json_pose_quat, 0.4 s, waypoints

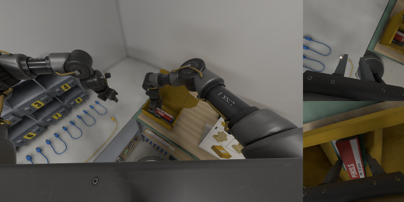R 513 -56 40, -12 -17 -98, 81 -59 0, 66. L 500 227 206, 21 -9 -97, -43 -90 0, 32. Base. Head -1 54. Camera 123 -1 712, 58 -1 -81, -2 -100 0
{"right": {"position": [0.513, -0.056, 0.040], "rotation": [0.048, 0.885, 0.452, -0.094], "gripper": 0.066}, "left": {"position": [0.500, 0.227, 0.206], "rotation": [0.023, 0.970, -0.217, 0.112], "gripper": 0.032}, "base": [0.000, 0.000, 0.000], "head": [-0.020, 0.951]}

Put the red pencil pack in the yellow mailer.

{"right": {"position": [0.511, -0.057, 0.101], "rotation": [0.049, 0.884, 0.455, -0.093]}}
